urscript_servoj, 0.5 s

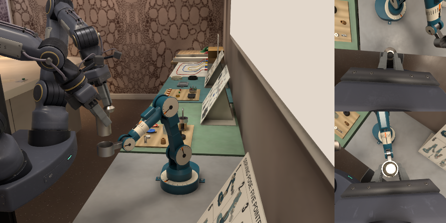R joints -9 -3 5 120 -6 42 -28, 398 -136 1162, 38 34 -86, 66 -75 0, 39. L joints -30 6 12 117 -29 63 55, 338 73 1154, 24 0 -97, 1 -100 0, 16. Torso joints 594. Base. Camera 708 -935 1443, -15 94 -30, 99 15 -3
servoj([-0.1581, -0.0593, 0.0819, 2.0867, -0.0967, 0.7287, -0.4952]) # right
rq_move(164) # right
servoj([-0.5284, 0.1069, 0.2116, 2.0359, -0.5053, 1.1071, 0.9562]) # left
rq_move(217) # left
set_torso([0.594])
set_base([0.000, 0.000, 0.0000])

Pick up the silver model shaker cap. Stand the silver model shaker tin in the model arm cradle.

servoj([-0.1481, -0.0376, 0.0694, 2.1272, -0.0928, 0.6672, -0.5160]) # right
rq_move(185) # right
servoj([-0.5277, 0.1080, 0.2113, 2.0362, -0.5036, 1.1055, 0.9546]) # left
rq_move(235) # left
set_base([0.000, 0.000, 0.0001])
